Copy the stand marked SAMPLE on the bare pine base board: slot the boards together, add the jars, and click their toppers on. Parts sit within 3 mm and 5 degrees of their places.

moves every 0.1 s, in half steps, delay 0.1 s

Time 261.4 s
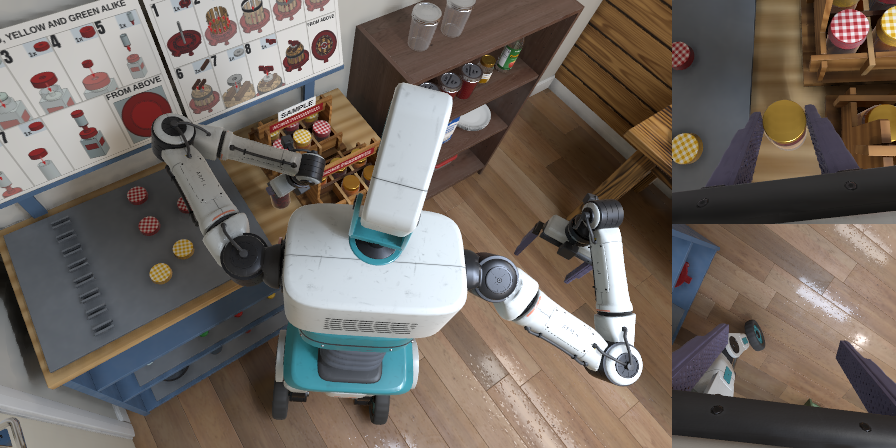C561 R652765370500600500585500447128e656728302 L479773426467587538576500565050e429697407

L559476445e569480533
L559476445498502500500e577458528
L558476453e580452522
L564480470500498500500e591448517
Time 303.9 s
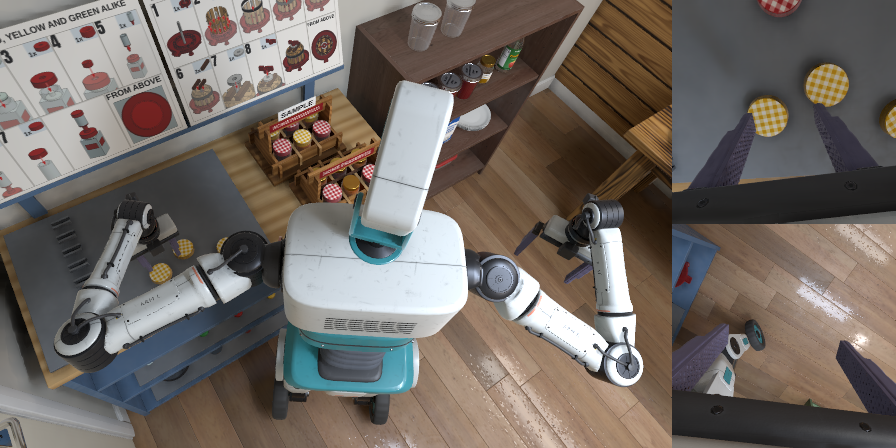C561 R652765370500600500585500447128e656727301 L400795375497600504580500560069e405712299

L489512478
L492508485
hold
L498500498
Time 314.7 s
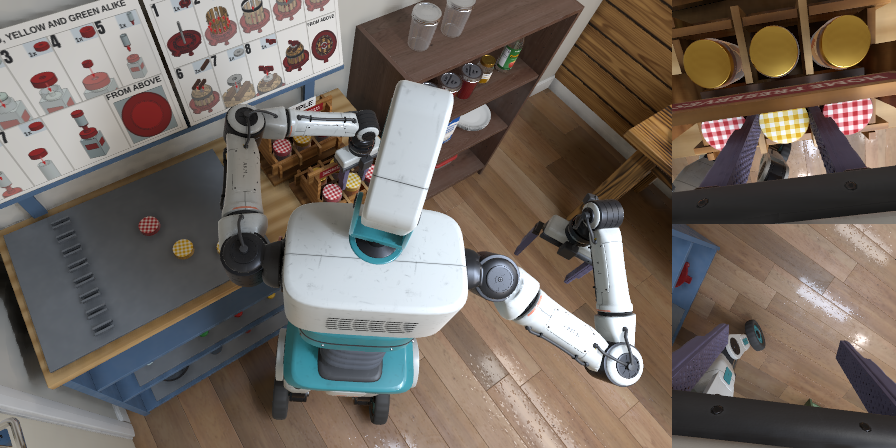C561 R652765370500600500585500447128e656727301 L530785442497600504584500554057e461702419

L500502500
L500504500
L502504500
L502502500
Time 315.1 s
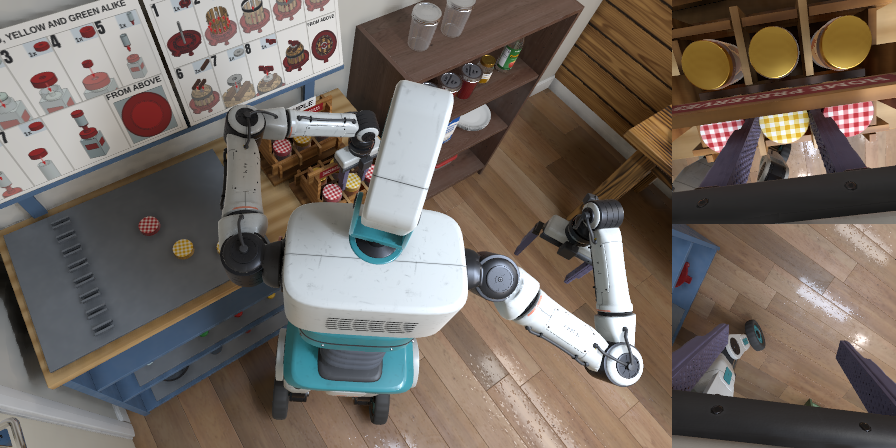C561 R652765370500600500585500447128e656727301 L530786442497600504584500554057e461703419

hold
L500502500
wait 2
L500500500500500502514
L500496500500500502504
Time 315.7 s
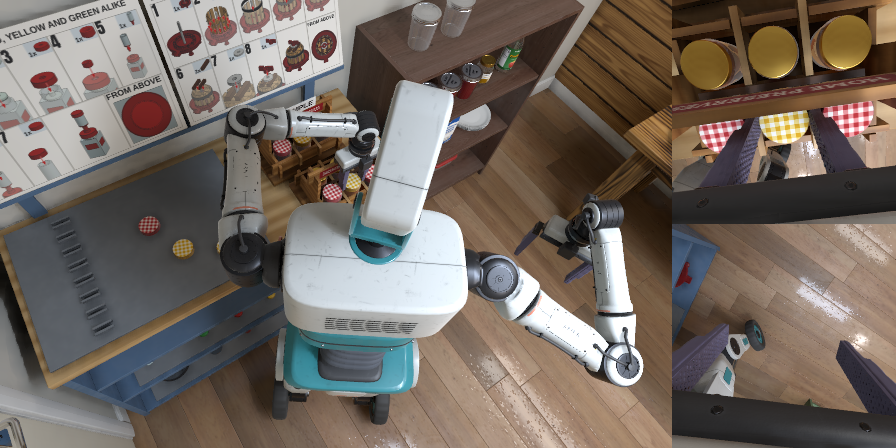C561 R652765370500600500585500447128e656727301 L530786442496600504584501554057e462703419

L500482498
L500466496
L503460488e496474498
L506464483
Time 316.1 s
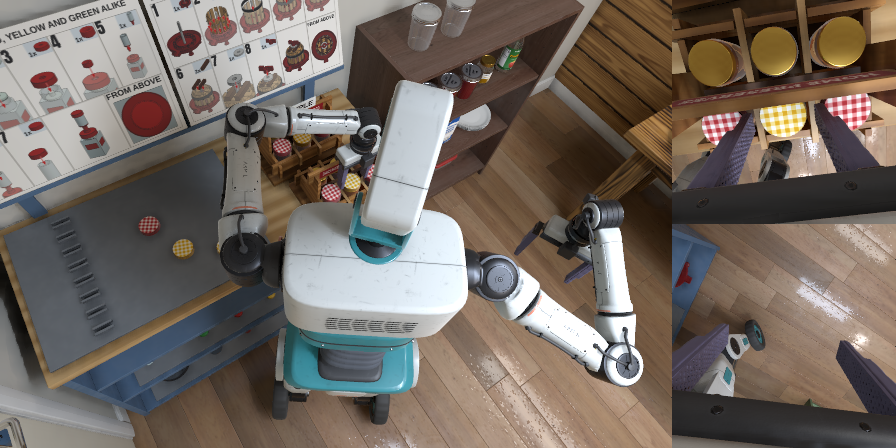C561 R652764370500600500585500447128e656727301 L530780441497600504584501554061e461699419

L506480487
L503494494
hold
hold
hold
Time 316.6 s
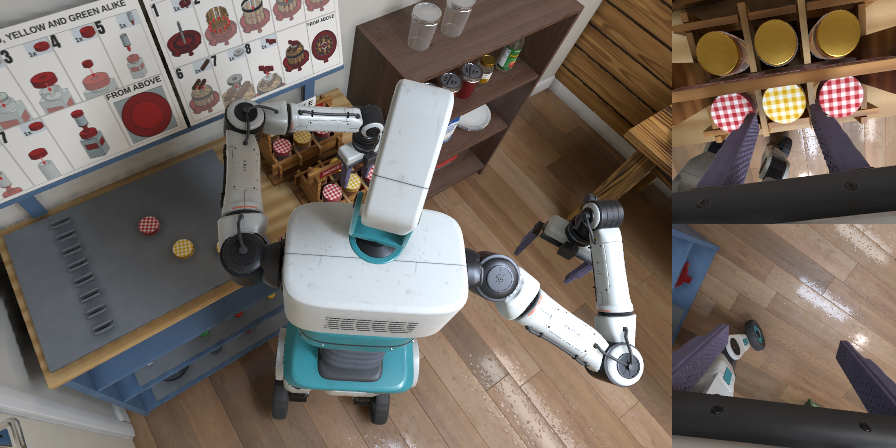C561 R652765370500600500585500447128e655727301 L531777439496600504584501554061e461697418

hold
L490498483
L479496461498498498500
L463492441
L450492427e441484485
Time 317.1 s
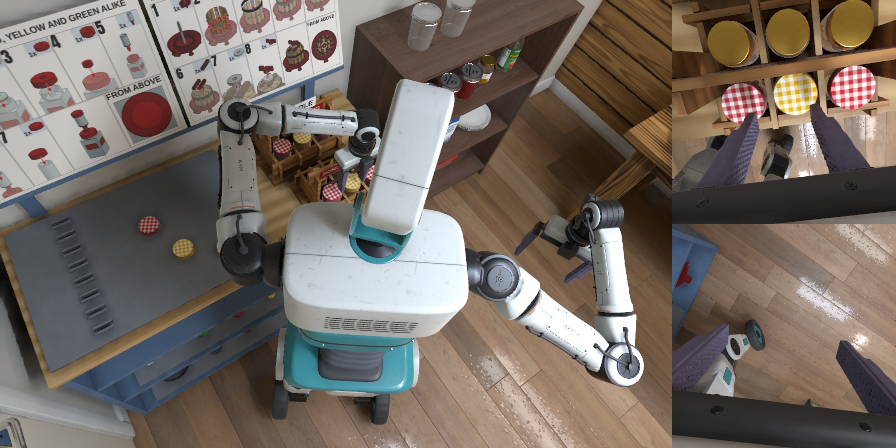C561 R652765370500600500585500447128e655727301 L526777432497600504584500554061e455697417

L438494428496500500500
L427496435494498497500
L418500450494498497500
L410504461494498499500
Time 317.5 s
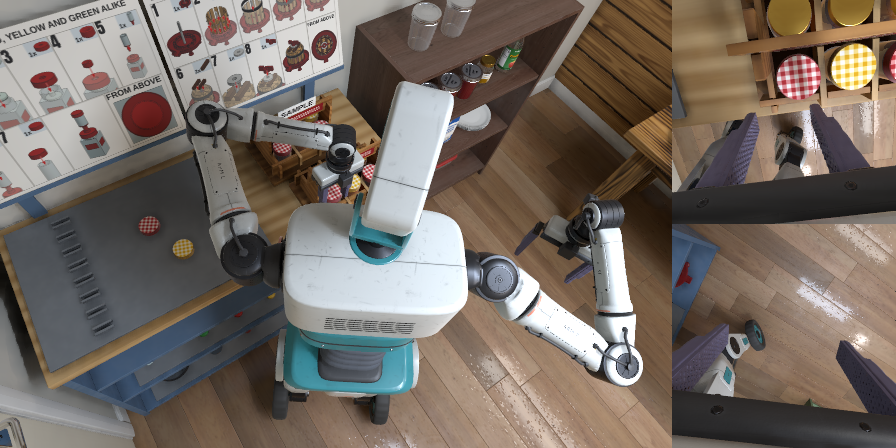C561 R652765370500600500585500447128e656727301 L511776418500600502584499555061e437695411

L407506468494498499500e408504448
L406508474494498497505
L406512480494500497500
L405514488494500499500
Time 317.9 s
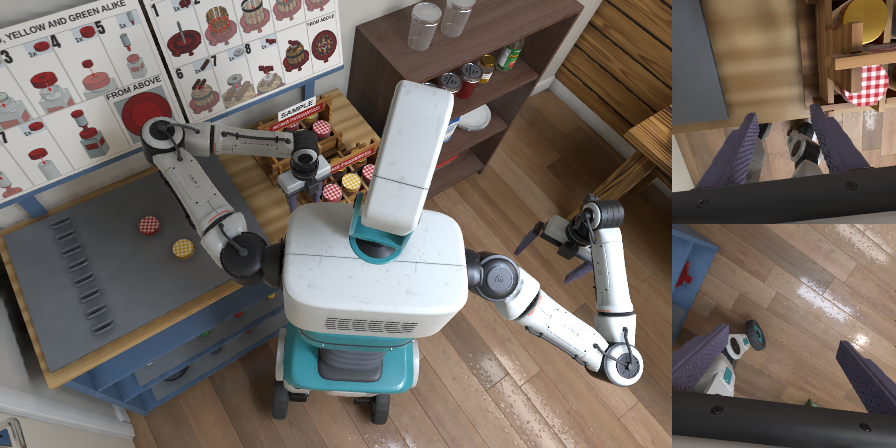C561 R652765370500600500585500447128e656727301 L490778412502600498583499556061e416698398

L405514498494500499500
L406514507e441512424
L404518510496500500500
L404522510496500500504
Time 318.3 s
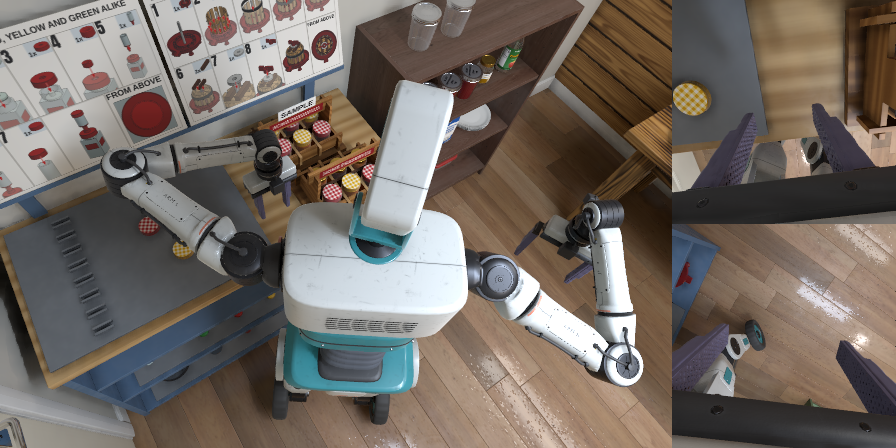C561 R652765370500600500585500447128e656727301 L470781413504600495583500556066e402701380

L405522500496500500500
L407520489496498500500
L410520477496498500500
L413520471498498500500
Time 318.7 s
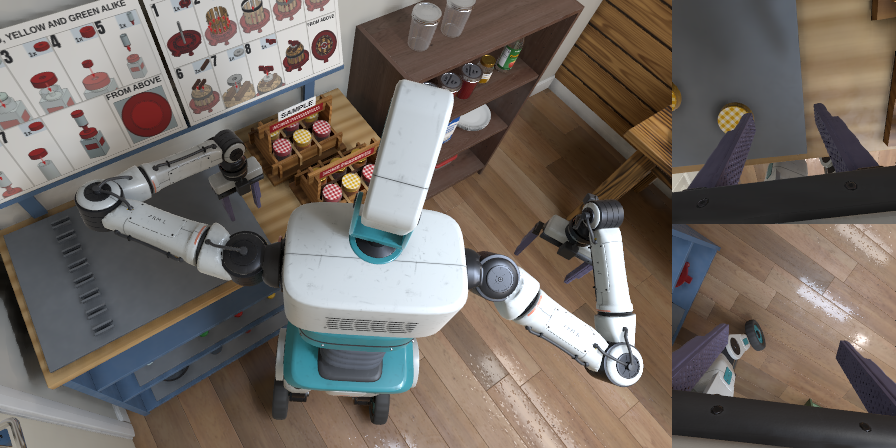C561 R652765370500600500585500447128e656727301 L449786411506600492583500556070e395706363

L414520463498498500500
L415520455
L413522453498498500500
L413522455e502514418
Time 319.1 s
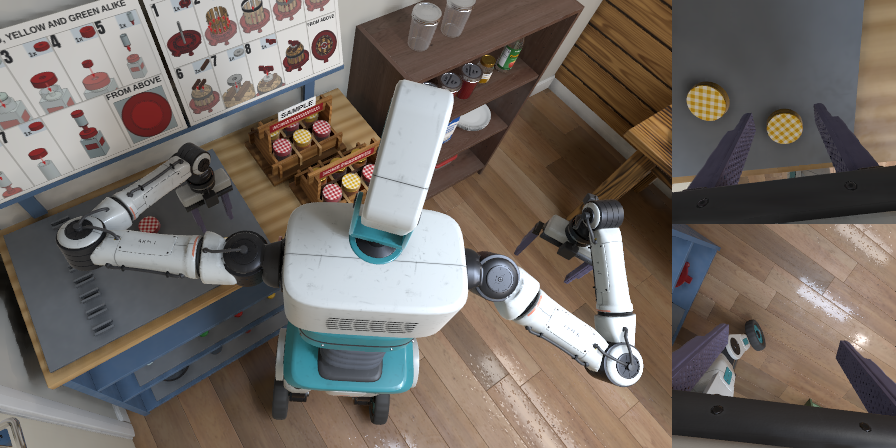C561 R652765370500600500585500447128e656727301 L430790402507599491582500557070e392708343

L413524457
L418526460498500500500
L439522468
L464516479
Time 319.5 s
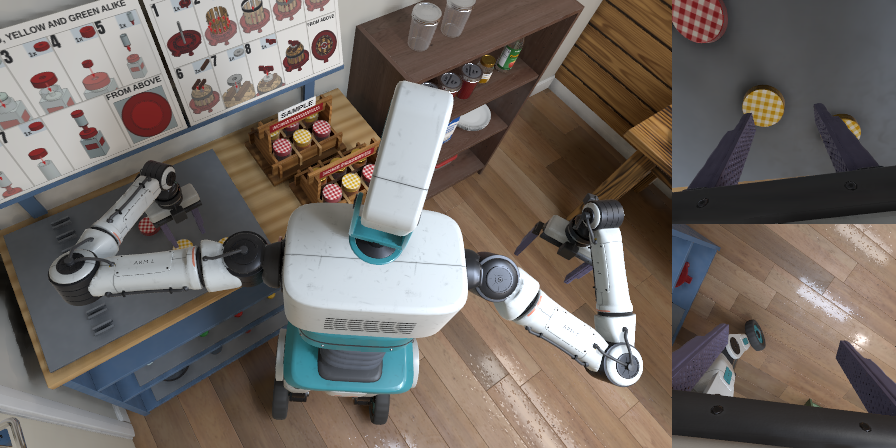C561 R652764370500600500585500447128e656727301 L413795394508599490582499558070e393710329

L479510487
L485506490
hold
hold
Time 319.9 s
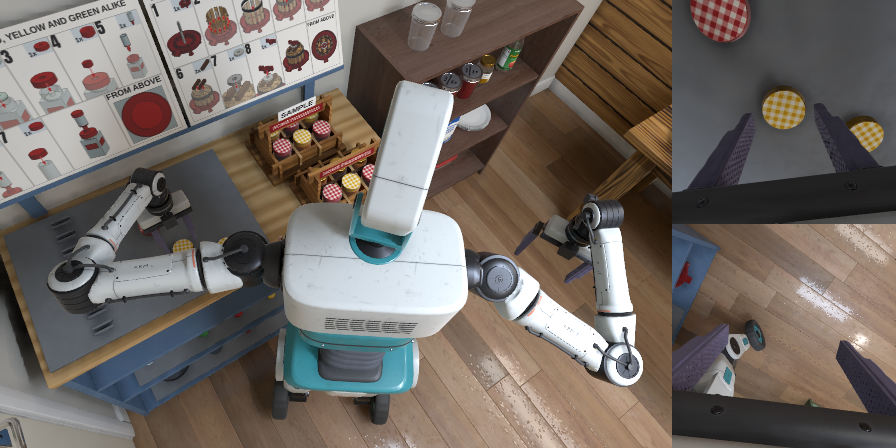C561 R652765370500600500585500447128e656727301 L410797392507599490582500558070e393710327

hold
hold
L500508498500498500500e502506500
L502518498
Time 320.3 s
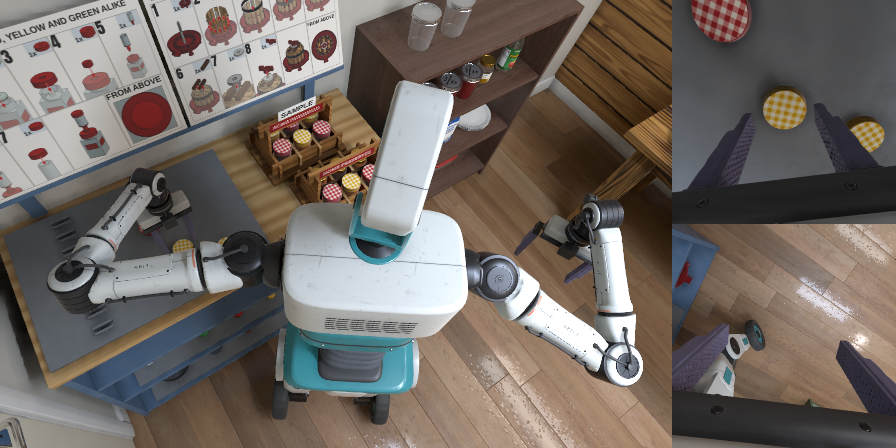C561 R652764370500600500585500447128e656727301 L410798391507599490581500558070e393710327

L502526498500498500500
L504532497500496502497
L504528499500496502508
L502520500
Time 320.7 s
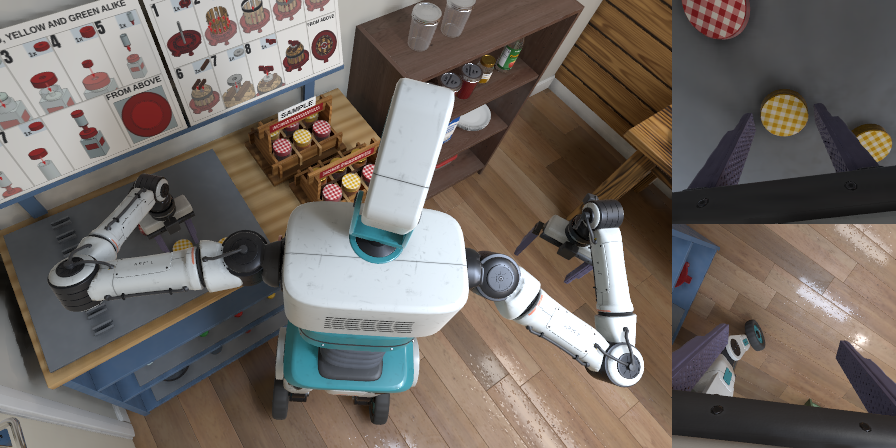C561 R652765370500600500585500447128e655726301 L411804391507599490580501560070e393710329

L500510500
L500504500
hold
hold
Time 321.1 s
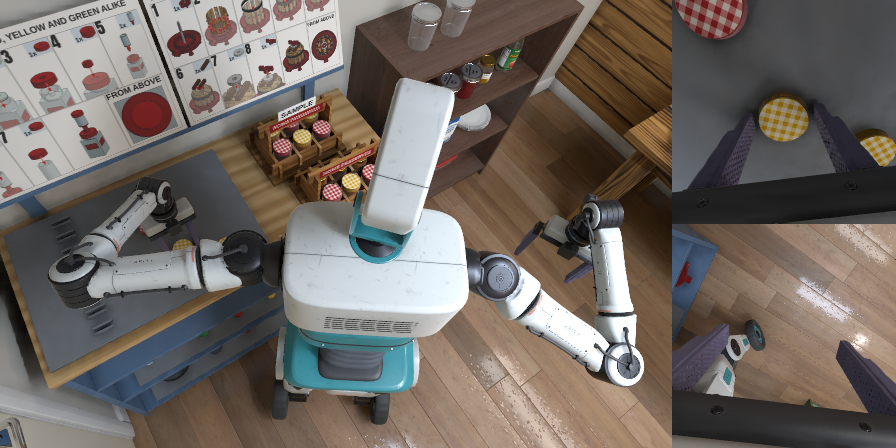C561 R652765370500600500585500447128e655726301 L411805391507599490580501560068e393710329

L500500500500500500508
hold
hold
hold
L500498500500500500497
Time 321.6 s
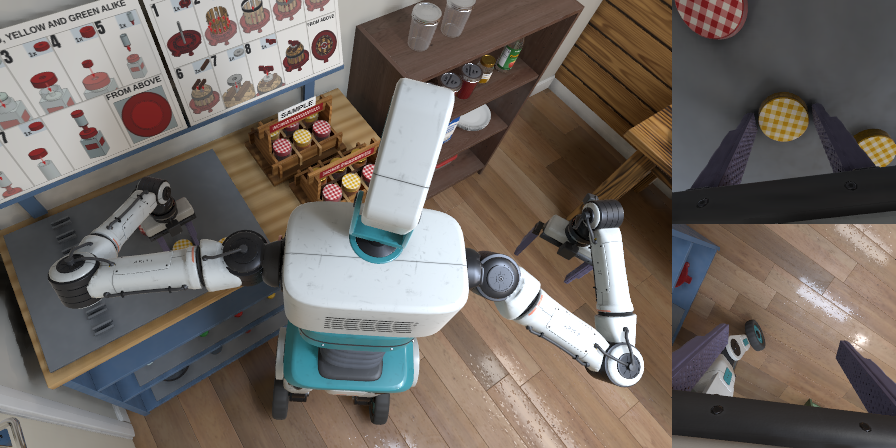C561 R652765370500600500585500447128e655726301 L411805391507599490580501560066e393710329

hold
L500500500500500500497
hold
L500500500500500500497
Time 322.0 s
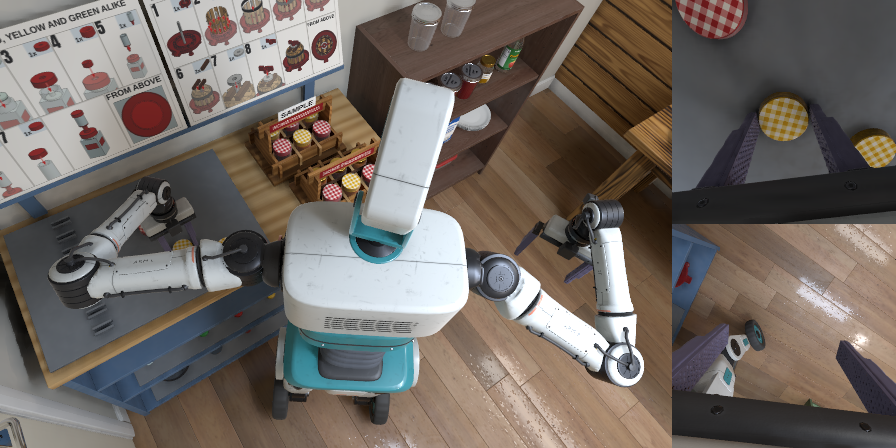C561 R652765370500600500585500447128e655726301 L411805391507599490580501560060e393710329

hold
L500500500500500500497
hold
hold
L500500500500500500496
L500500500500500500508
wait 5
L501480504500500500490
L509458511
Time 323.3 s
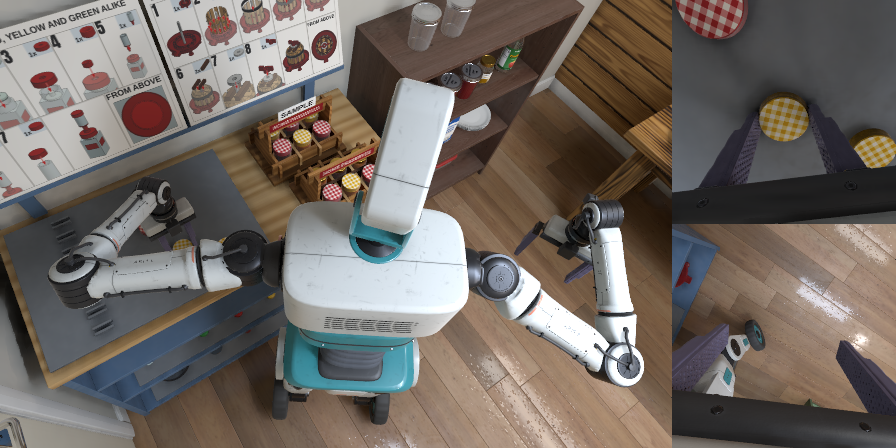C561 R652765370500600500585500447128e655726301 L411805391507599489580501560057e393710329

L529444524500496500500
L548440538500494500500e496504534
L564452554498494500500
L575468562498494500500
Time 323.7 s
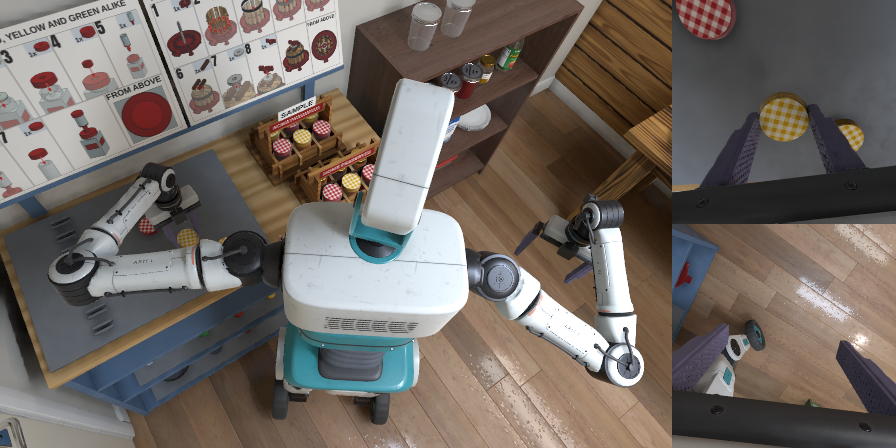C561 R652765370500600500585500447128e655727301 L418793398506599490578501563057e392710336

L579478564500494500500
L581480564500494498500
L579478562500494498500
L578476558500494498500
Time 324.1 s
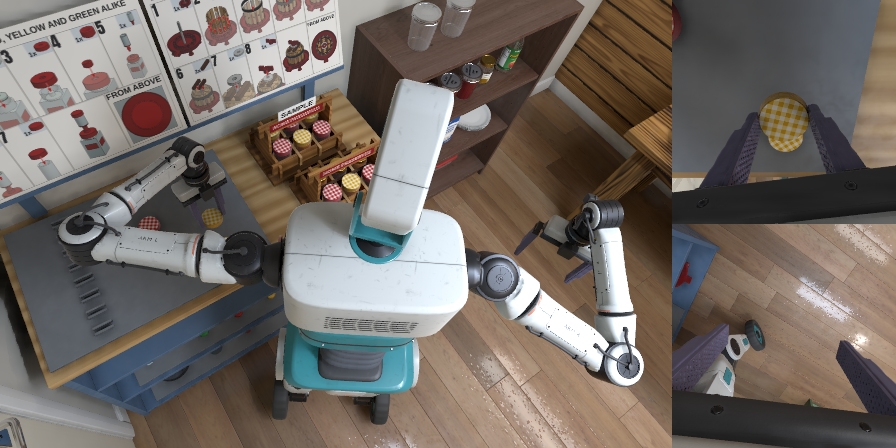C561 R652765370500600500585500447128e655727301 L436787412507599489575502566057e394706358

L578474556502494498500
L578474556502494500500
L580474556500494500500
L582476556500494498500e544476582
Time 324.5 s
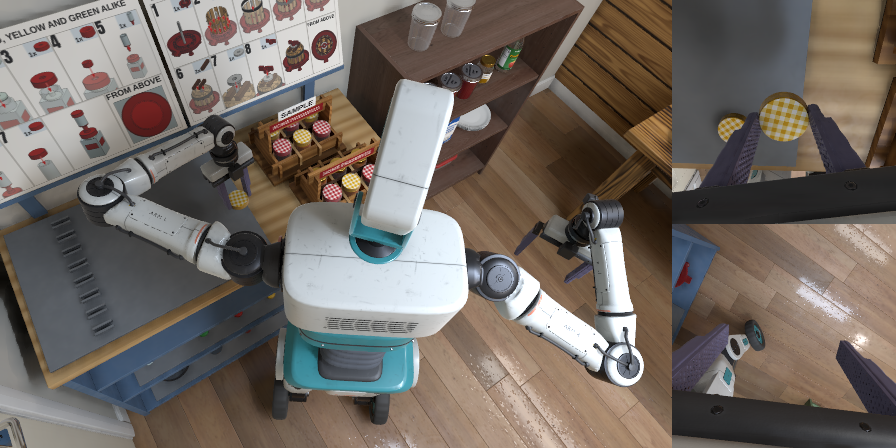C561 R652765370500600500585500447128e655727301 L453782424507599490572502569057e401702377

L580482558502494498500
L577486560502494500500
L580490558500494498500
L580494556500492498500
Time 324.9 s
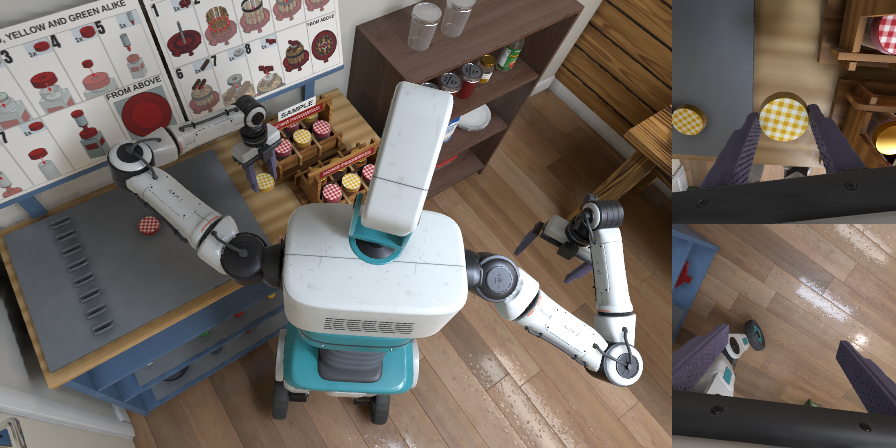C561 R652764370500600500585500447128e656727301 L471778436508599490569502573057e413699394

L582496556502492500500
L586498557502492500500
L586500557502492498500
L584500555502492498500e579498548
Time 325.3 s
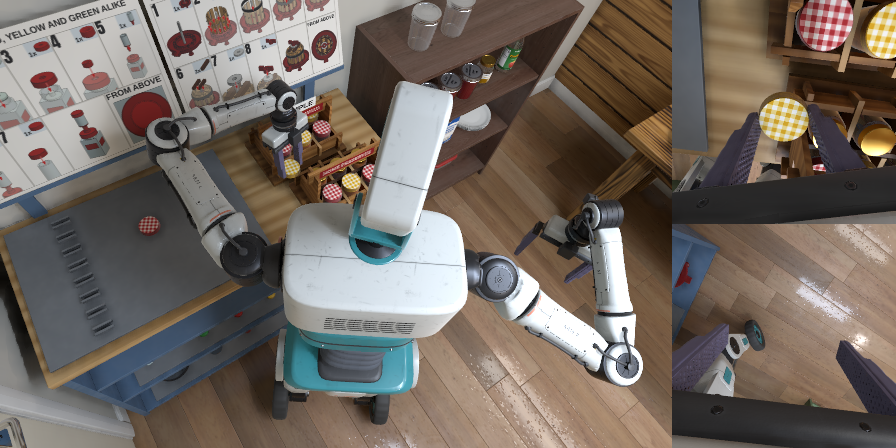C561 R652765370500600500585500447128e656727301 L489777449508599490564502577057e430699408

L586500553502492500500
L591502549502494500500
L593506550502494498500
L591506547504492499500
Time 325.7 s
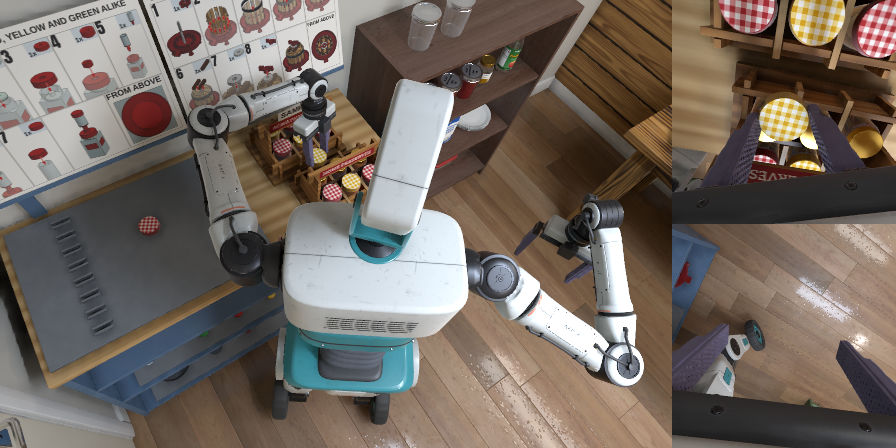C561 R652765370500600500585500447128e655726301 L509777460509599490560502580057e451701417

L592508538
L589508527502498500500e601510510
L569506514502498500500
L543502507
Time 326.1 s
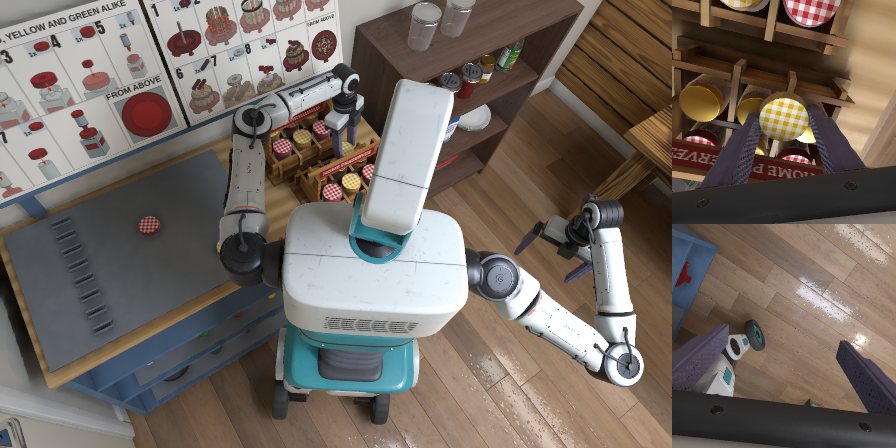C561 R652765370500600500585500447128e655727301 L529779467509599491557502582057e472703419

L524502505
L514502502
L508500501
hold
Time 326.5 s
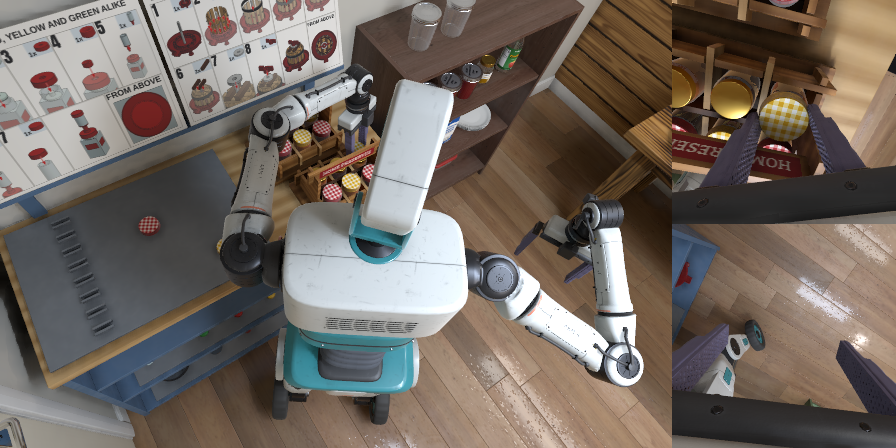C561 R652765370500600500585500447128e655727301 L534779467510599492557501582057e475704419

hold
hold
hold
L500502500
L504504499
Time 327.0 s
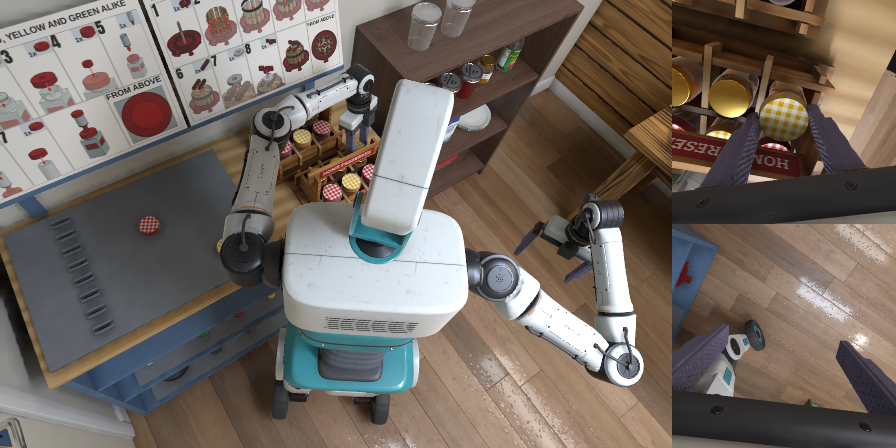C561 R652765370500600500585500447128e655727301 L534779467510599492557501582057e475704419

L508504499
L510504499
L508506499
L504510499
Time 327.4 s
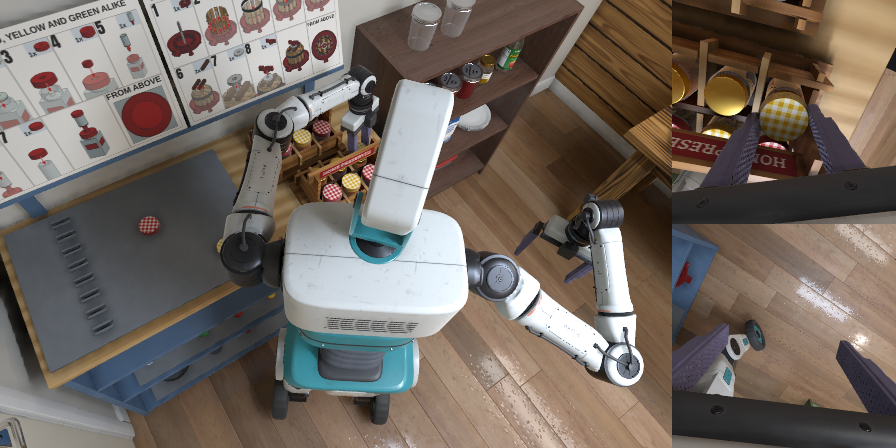C561 R652765370500600500585500447128e655727301 L536781467510599492557501582057e477705419

L502510500
L500508500
L500508502
L500508502
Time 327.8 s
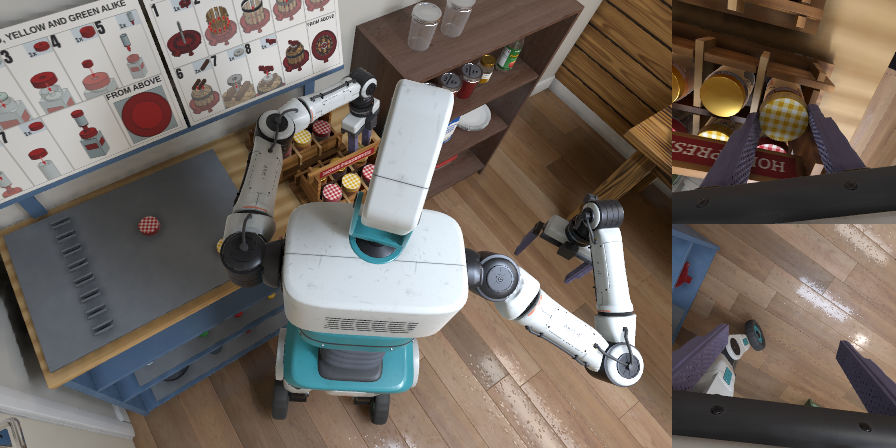C561 R652765370500600500585500447128e655727301 L536783467510599492557501582057e477706419

L500506500
L498506500
L498506500
L500508500
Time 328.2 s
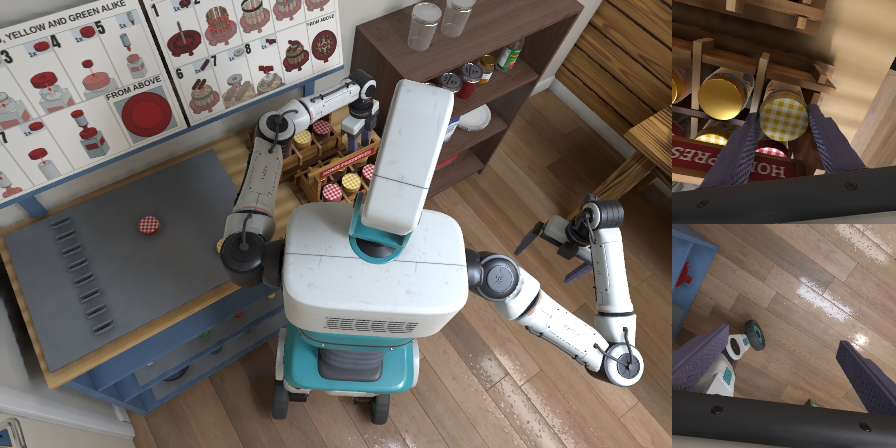C561 R652765370500600500585500447128e655727301 L536784467510599492557501582057e477707419

L500508502
L500506502
L500504500
L500506500
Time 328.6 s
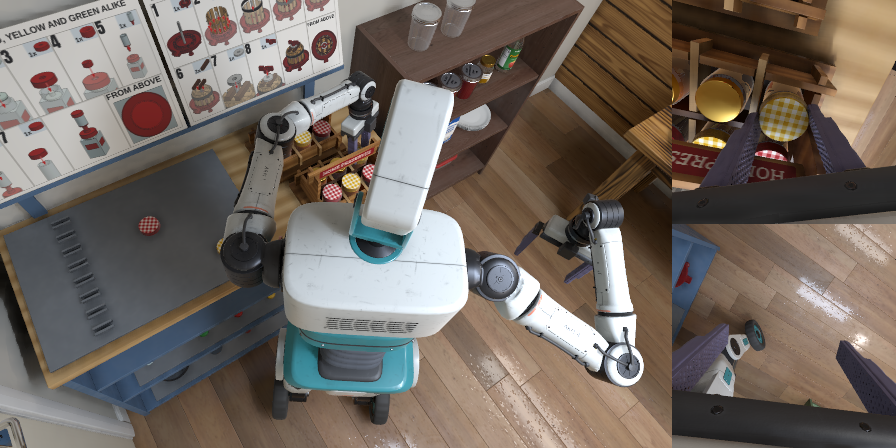C561 R652765370500600500585500447128e655727301 L536785467510599492557501582057e478708419

L498506500
L500504500
hold
hold
L500498500
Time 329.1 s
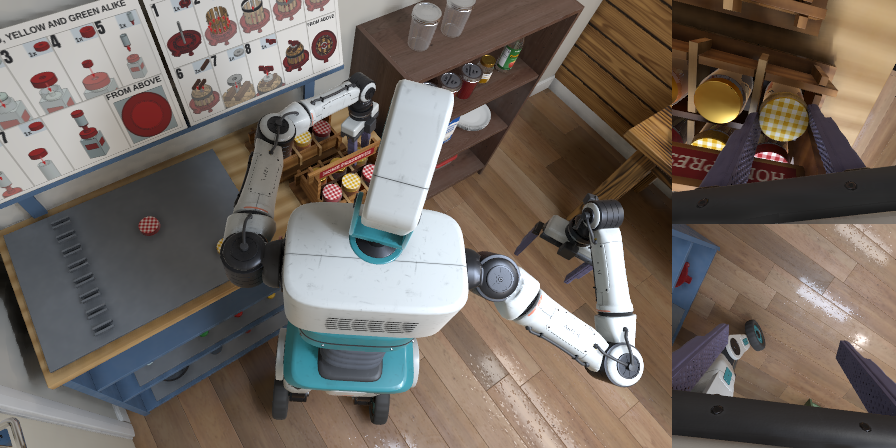C561 R652765370500600500585500447128e655727301 L536786467510599492557501582057e478708419

L500492500
hold
hold
hold
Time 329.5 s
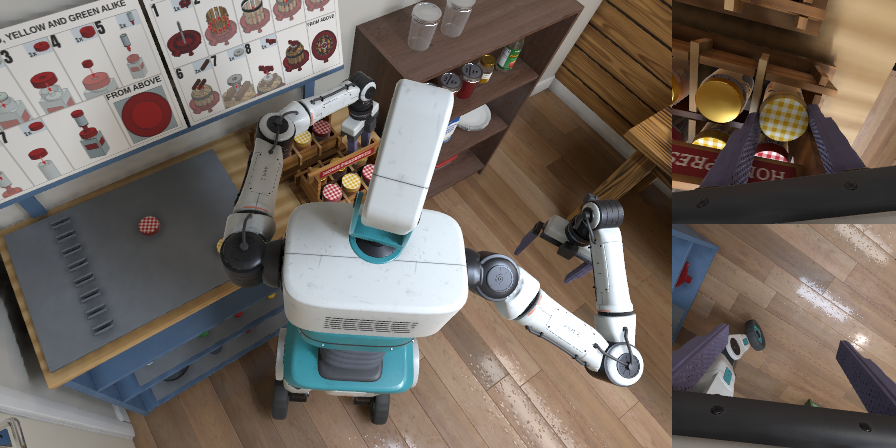C561 R652765370500600500585500447128e655727301 L536785467510599492557501582057e478708419

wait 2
L498498502
hold
L498500502
L500502500
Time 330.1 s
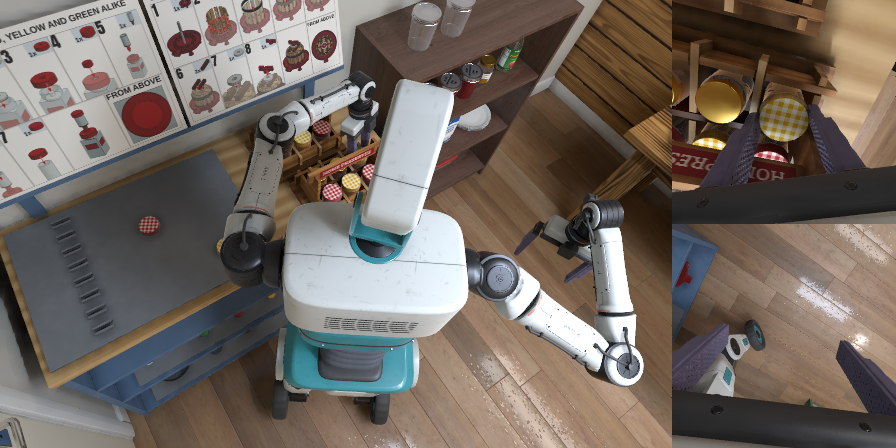C561 R652765370500600500585500447128e655727301 L536785467510599492557501582057e478708419

L500502498
L500502498
L498502500
hold
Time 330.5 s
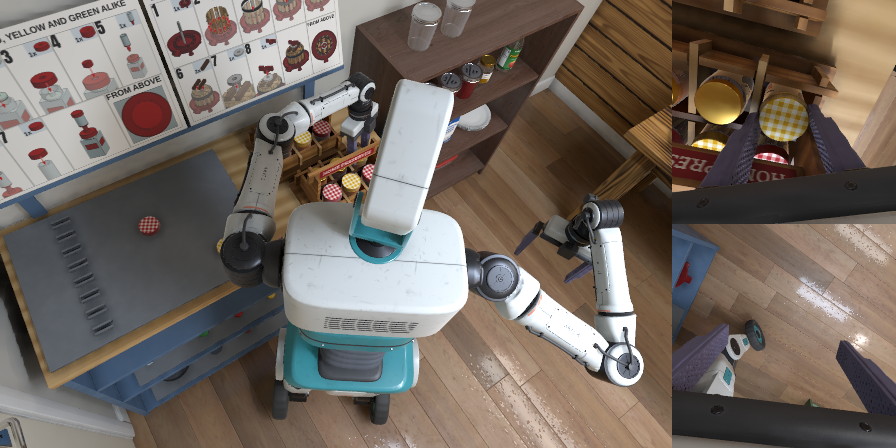C561 R652765370500600500585500447128e655727301 L536786467510599492557501582057e477708419

L500502500
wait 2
L498502502500500500515
L498502502500500500504
hold
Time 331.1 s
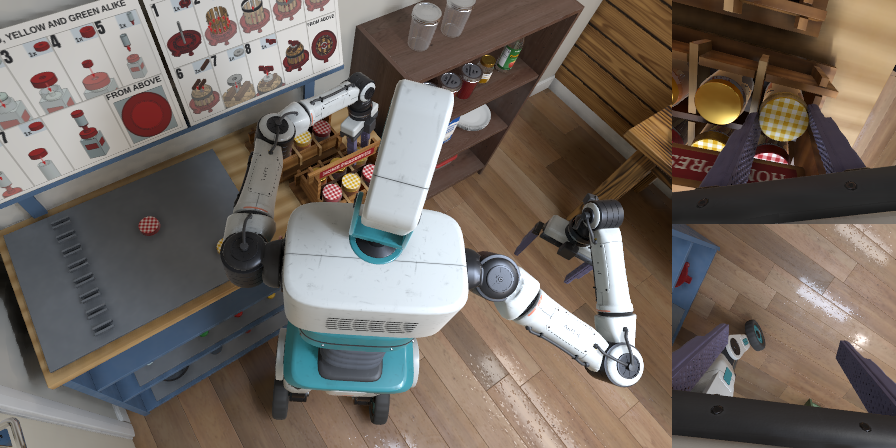C561 R652765370500600500585500447128e655727301 L536786467510599492557501582057e478708419

hold
hold
hold
L502490500
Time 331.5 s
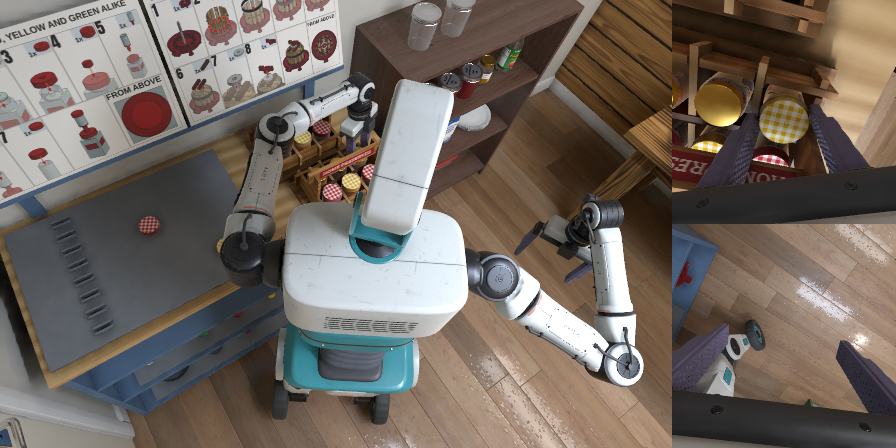C561 R652765370500600500585500447128e655727301 L535786467510599492557501582061e477708419

L500476502
L493464505
L481462510
L481472510
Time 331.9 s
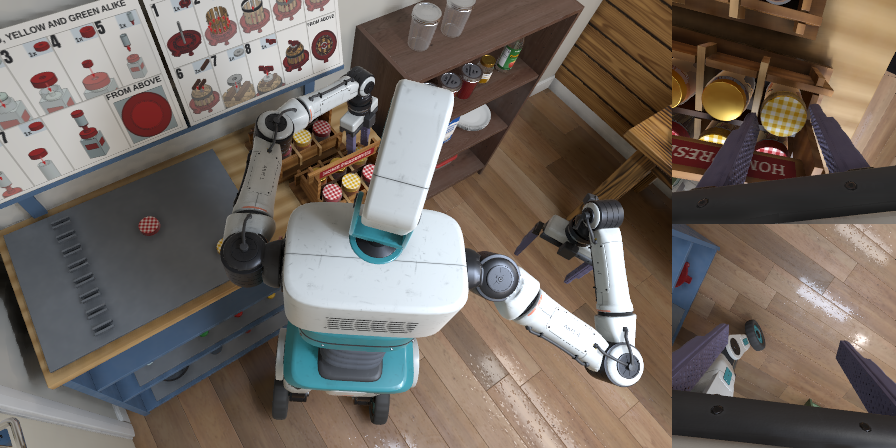C561 R652765370500600500585500447128e655727301 L534780469510599492557501582061e476705419

L489486505
Le504492499
L500500500
hold
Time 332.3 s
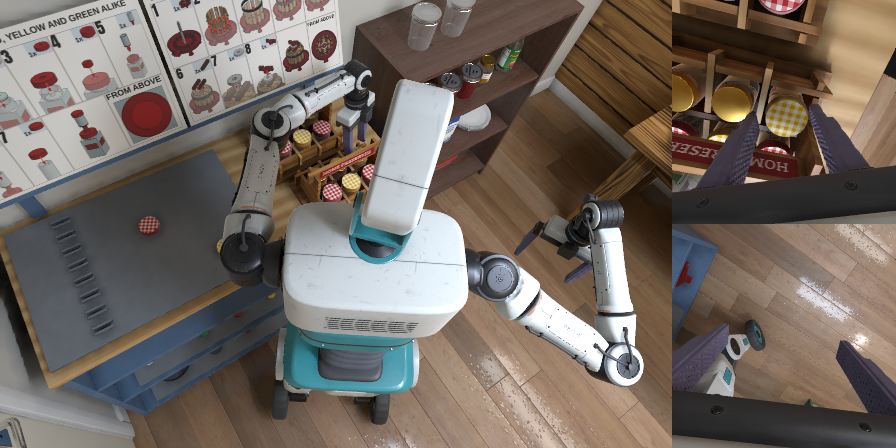C561 R652765370500600500585500447128e655727301 L532778469510599492557501582061e475704419

hold
L480498496
L459494489500502500500
L435488484500504500500e424480497
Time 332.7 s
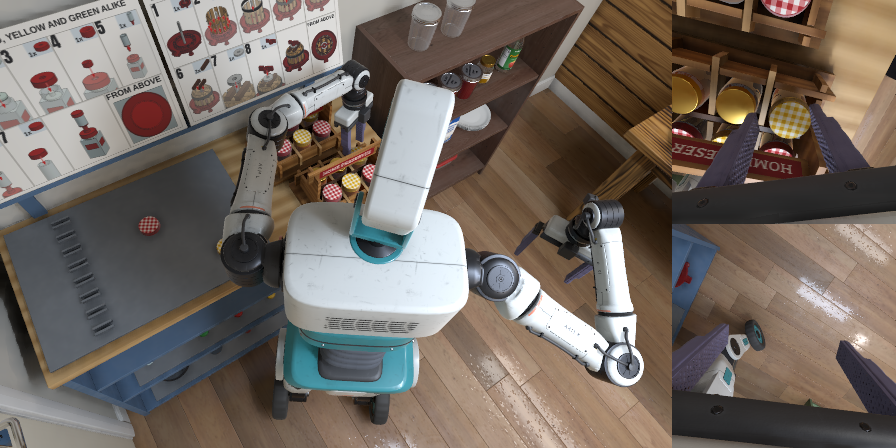C561 R652765370500600500585500447128e655727301 L528777468509599492557501582061e470703419

L420486476500506500500
L414490465
L415496457498504498500
L415498453498506498500e405488470
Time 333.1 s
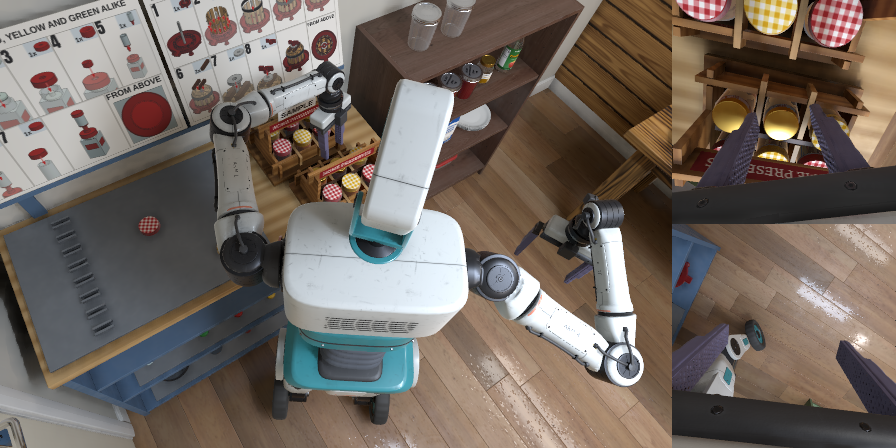C561 R652765370500600500585500447128e655727301 L510775461510599493560500580061e448699416

L417500452498506500500
L420502448498504500500
L420504446496504500500
L420504446496504500500
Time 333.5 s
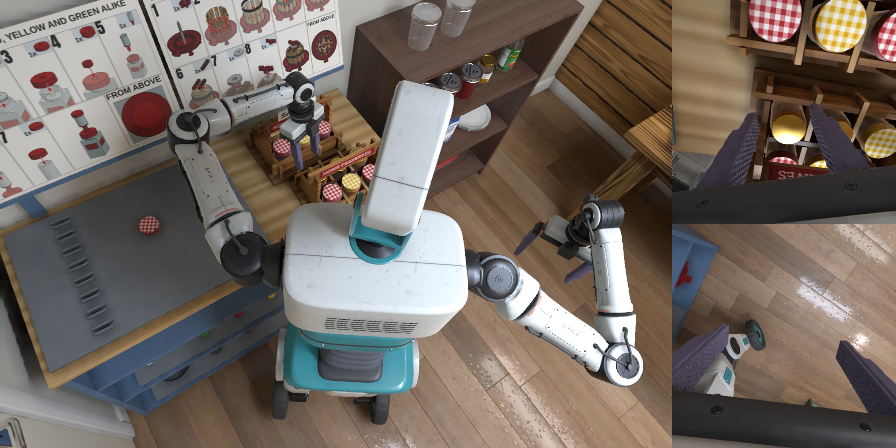C561 R652765370500600500585500447128e656727301 L492776450511599492563499578061e428698407

L422506444496504500503
L425510440496504500500e431500441
L429514437498506500506
L436518434498504500500
